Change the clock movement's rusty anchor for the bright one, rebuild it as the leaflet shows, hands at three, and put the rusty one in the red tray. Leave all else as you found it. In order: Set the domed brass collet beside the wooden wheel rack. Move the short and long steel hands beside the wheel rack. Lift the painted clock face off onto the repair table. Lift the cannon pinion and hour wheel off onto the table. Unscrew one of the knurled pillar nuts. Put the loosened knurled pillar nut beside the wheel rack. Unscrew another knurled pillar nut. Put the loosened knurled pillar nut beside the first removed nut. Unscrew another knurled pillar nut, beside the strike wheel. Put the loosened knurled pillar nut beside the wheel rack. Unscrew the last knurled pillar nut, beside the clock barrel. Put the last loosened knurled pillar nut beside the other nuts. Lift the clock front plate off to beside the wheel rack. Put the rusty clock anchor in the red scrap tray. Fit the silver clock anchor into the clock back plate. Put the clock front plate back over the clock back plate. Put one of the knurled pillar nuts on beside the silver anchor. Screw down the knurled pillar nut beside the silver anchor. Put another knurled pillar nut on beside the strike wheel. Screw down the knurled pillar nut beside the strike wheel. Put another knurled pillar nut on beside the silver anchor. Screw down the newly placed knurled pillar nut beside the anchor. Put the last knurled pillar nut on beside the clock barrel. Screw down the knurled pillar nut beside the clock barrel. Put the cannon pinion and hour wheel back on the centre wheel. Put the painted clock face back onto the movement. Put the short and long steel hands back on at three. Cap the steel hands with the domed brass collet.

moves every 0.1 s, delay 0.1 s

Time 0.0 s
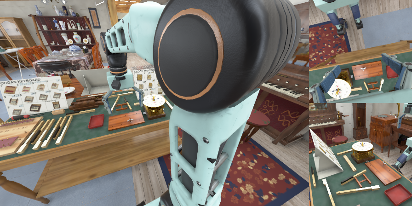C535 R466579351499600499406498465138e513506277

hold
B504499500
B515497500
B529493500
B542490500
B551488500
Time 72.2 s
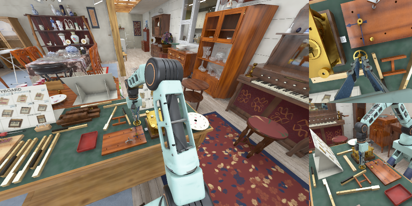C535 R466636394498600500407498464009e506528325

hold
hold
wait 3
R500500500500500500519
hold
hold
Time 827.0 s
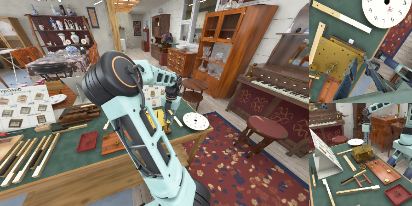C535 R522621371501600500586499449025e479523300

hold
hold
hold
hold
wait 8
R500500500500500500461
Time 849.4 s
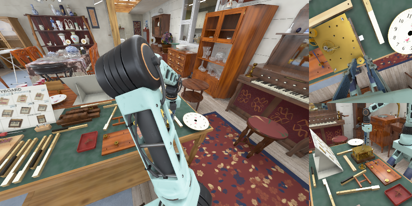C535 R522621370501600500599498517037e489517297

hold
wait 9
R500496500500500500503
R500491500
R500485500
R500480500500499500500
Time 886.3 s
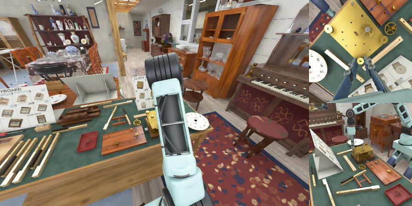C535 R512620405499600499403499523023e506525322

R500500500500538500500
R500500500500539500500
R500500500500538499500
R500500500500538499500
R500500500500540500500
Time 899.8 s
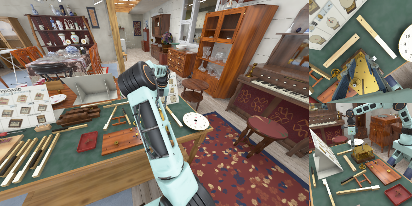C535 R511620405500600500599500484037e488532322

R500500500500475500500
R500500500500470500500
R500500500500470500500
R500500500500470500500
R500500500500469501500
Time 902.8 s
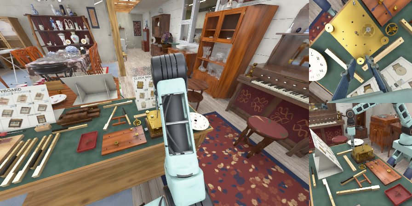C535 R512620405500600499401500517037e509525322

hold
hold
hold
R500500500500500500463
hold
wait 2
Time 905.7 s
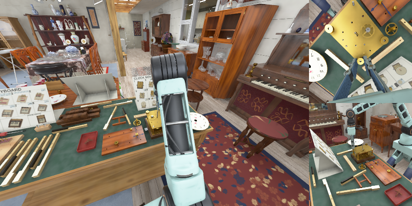C535 R512620405499600499402500519023e509525322

R500500500500538500500
R500500500500539500500
R500500500500539500500
R500500500500539500500
R500500500500539500500
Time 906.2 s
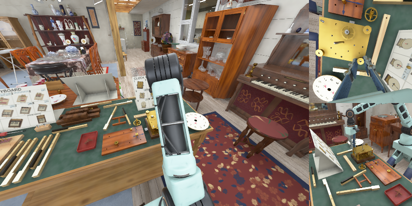C535 R512620404499600499436500577023e505526322

R500500500500538500500
R500500500500539500500
R500500500499539500500
R500500500499539499500
R500500500499540499500
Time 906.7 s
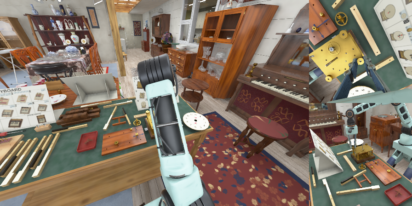C535 R511620404499600500505500600023e501527322

R501500500499539500500
R501500500500539500500
R500500500500539500500
R500500500499539500500
R500500500499539500500
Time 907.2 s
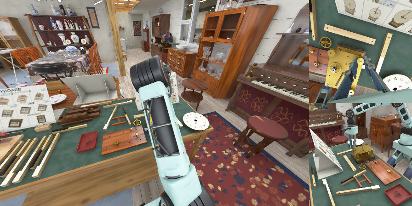C535 R511620404499600501572500569023e496528322

R500500500499540500500
R500500500500539500500
R500500500500539500500
R500500500499534500500
R500500500499521500500
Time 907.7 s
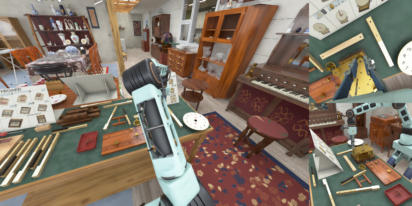C535 R511620405500600501600500502023e491531322

hold
R500500500500501500500
hold
R500500500500500500514
hold
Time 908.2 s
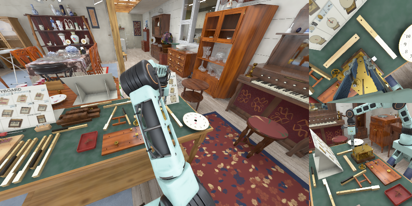C535 R511620405500600500599500483023e489532322

hold
hold
hold
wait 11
R500500500499500499500
hold
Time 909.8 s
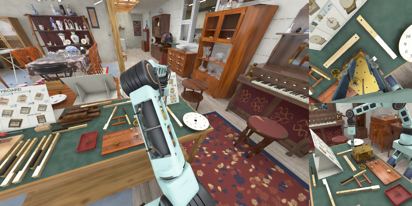C535 R511620405500600500599500483037e489532322

hold
hold
R500500499500500499500
hold
R500500500
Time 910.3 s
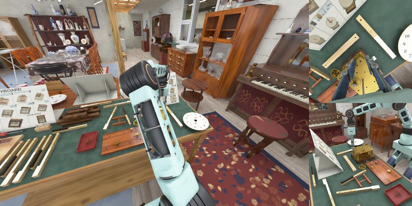C535 R511620405501600500599498483037e489532322

hold
R500500500500498500500
R499500500500487500500
R500500500500475500500
R500500500500471500500
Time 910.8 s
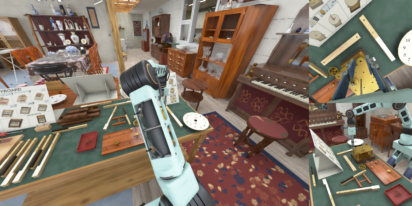C535 R510620405502600500600498497037e489532322

R500500500500470501500
R500500500500470501500
R501500500500470500500
R499500500500470500500
R500500500500470500500
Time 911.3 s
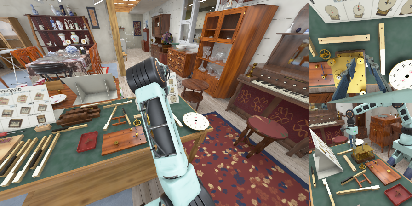C535 R511620404501600500588499547037e494529322

R500500500500470500500
R500500500500469500500
R500500500500470500500
R500499500500470500500
R500500500500470500500
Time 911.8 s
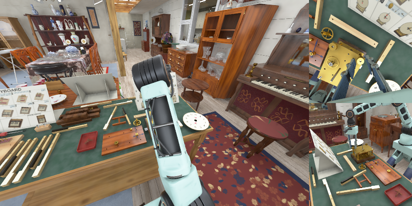C535 R511620404501600501548499588037e498528322

R500500500500470501500
R501500500500470501500
R500500500500470500500
R500500500500470500500
R500500500500470500500
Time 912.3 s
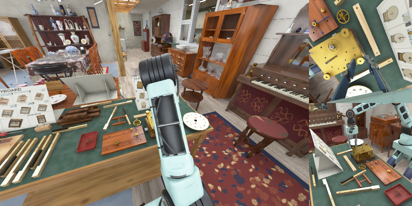C535 R512620404500600501491499600037e502526322

R500500500500470500500
R499500499500470500500
R500500500500471500500
R500500500500471501500
R500500500500470501500
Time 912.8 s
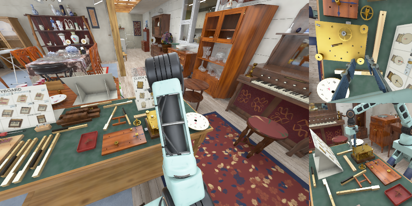C535 R512620404499600501434499575037e506525322

R500500500500470500500
R500500500500470500500
R500500500500470500500
R501500500500472500500
R500500500500483500500
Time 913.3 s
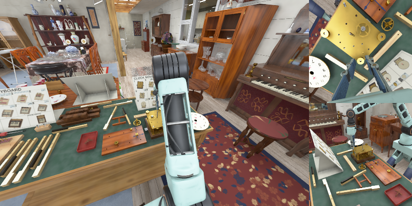C535 R512620405498600500404498526037e510525322

R500500501
hold
hold
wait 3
R500500499500500500463
hold
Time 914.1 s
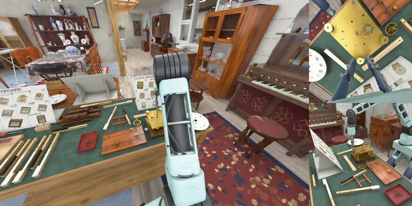C535 R512620405498600500401498517037e511525322

R500500500
hold
hold
hold
hold
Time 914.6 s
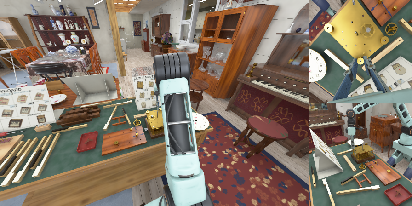C535 R512620405498600500401498517023e511524322

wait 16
R500500500500509500500
R500500500500524500500
R500500500500535500500
R500500500500539500500
R500500500500539500500
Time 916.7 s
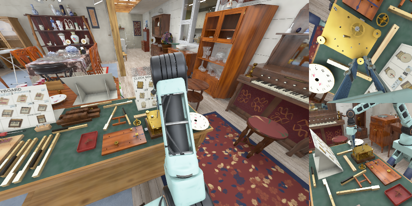C535 R512620405498600500416498554023e509525322

R500500500500539500500
R500500500500539500500
R500500500500538500500
R500500500500539500500
R500500500500540500500
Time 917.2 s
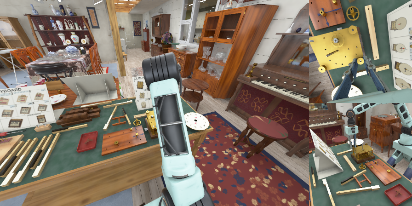C535 R512620404499600501467498594023e504526321

R500500500500539500500
R500500500499539500500
R500500500499539500500
R500500500499539499500
R500500500499538499500
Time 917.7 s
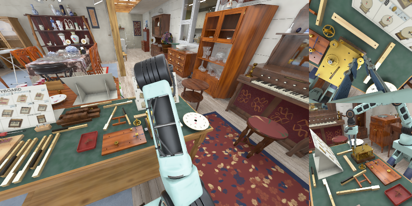C535 R511620404500600501541499591023e499527322

R500500500500538500500
R500500500500539500500
R500500500500540500500
R500500500500539500500
R500500500499539500500
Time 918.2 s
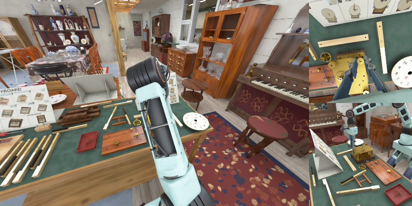C535 R511621405501600501592499539023e494529322

R500500500499539500500
R500500500500530499500
R500500500500514499500
hold
hold
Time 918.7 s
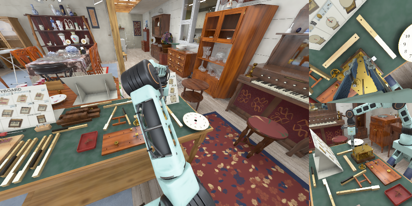C535 R511621405501600500599499483023e490531322

R500500500500500500515
R500500500500500500514
hold
hold
hold
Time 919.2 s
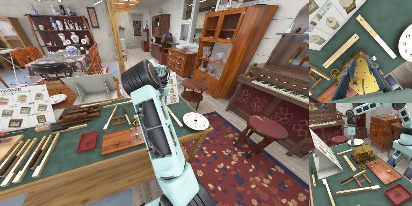C535 R511621405501600500599499483037e490531322

hold
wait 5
R500500500500493500500
R500500500500481500500
R500500500500473500500
R500500500500469500500
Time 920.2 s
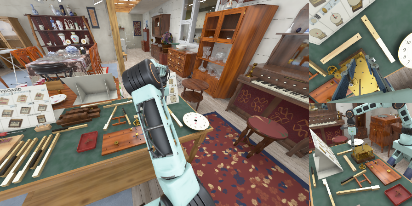C535 R511621405501600500600499502037e491531322

R501500500500469500500
R500500500500470500500
R500500500500470500500
R500500500500470501500
R500500500500470501500
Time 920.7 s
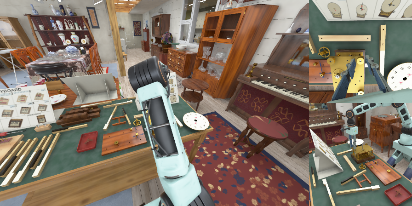C535 R511621404501600500585499553037e495529322

R500499500500470500500
R500499500500470500500
R500500500500470500500
R500501500500470500500
R500500500500471500500
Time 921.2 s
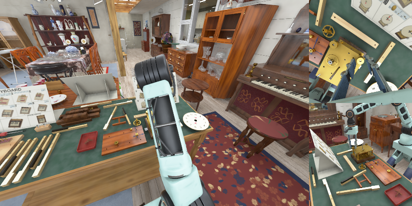C535 R511620404500600501542499591037e499527322

R500500500500471501500
R501500500500470501500
R500500500500469500500
R500500500501470500500
R499500500500470500500
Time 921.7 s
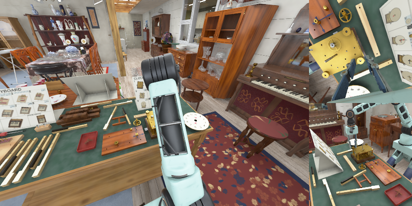C535 R512621404500600501486499599037e503526322

R501500499500470500500
R499500500500470501500
R500499500500470500500
R500500500500470500500
R500500500500470500500
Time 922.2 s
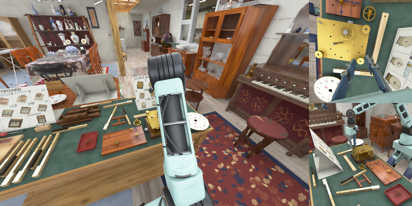C535 R512621404499600501434499575037e507525322

R500500500500470500500
R500500500500470500500
R500500500500470501500
R500500500500477500500
R500500500500489500500
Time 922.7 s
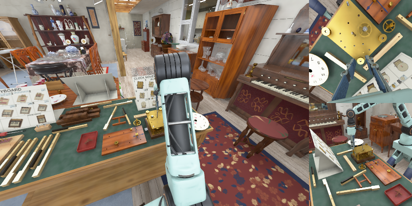C535 R513620405498600500403498522037e511525322

hold
R500500500
hold
hold
hold
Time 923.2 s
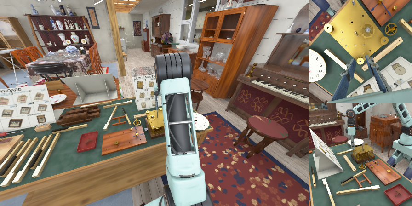C535 R512620405498600500401498517037e511524322

hold
R500500500500500500463
hold
hold
hold
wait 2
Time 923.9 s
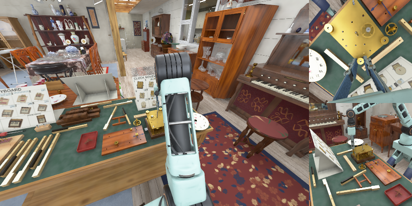C535 R512620405498600500401499517024e511524322

hold
hold
hold
hold
hold
hold
hold
R500500500
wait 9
R500500500500509500500
R500500500500525500500
R500500500500535500500
R500500500500538500500
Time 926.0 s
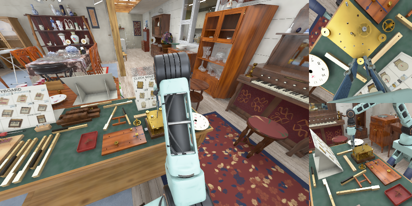C535 R512620405498600500406498535023e510525322

R500500500500539500500
R500500500500539500500
R500500500500539500500
R500500500500539500500
R500500500499539500500
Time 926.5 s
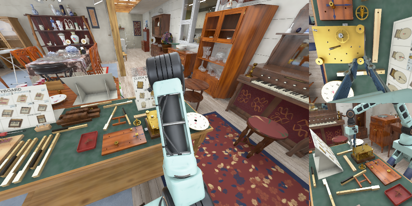C535 R512621404499600501447498585023e506525322

R500500500499539500500
R500500500500538499500
R500500500500539499500
R500500500499539500500
R500500500499539500500
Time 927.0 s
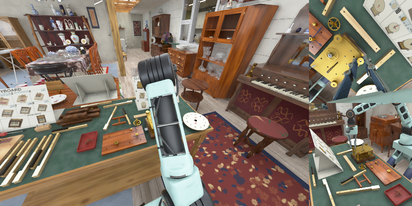C535 R511621404500600501519499598023e501526321

R500500500499539500500
R500500500500539500500
R500500500500538499500
R500500500499538500500
R500500500499539500500
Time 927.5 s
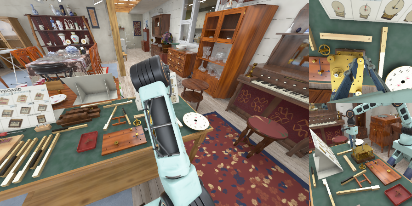C535 R511621404501600501585499552023e496528322

R500500500500539500500
R500500500500539500500
R500500500500530499500
R500500500500513500500
R500500500500503500500
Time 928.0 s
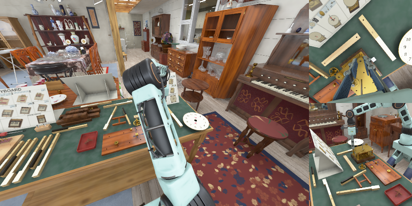C535 R511621405501600500599499486023e491531322

hold
hold
R500500500500500500514
hold
hold
hold
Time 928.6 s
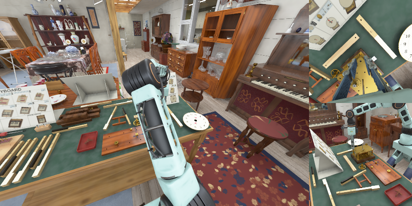C535 R511621405501600500599499483036e491531322

hold
hold
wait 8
R500500500500500500463
hold
hold
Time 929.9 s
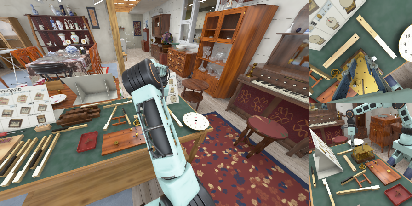C535 R511621405501600500599499483026e491531322

hold
hold
hold
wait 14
R500500500500500500515
R500500500500500500514
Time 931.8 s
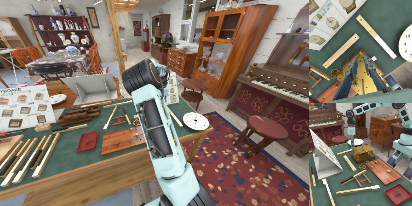C535 R511621405501600500599499483023e491531322

hold
hold
hold
hold
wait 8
R500500500500493500500
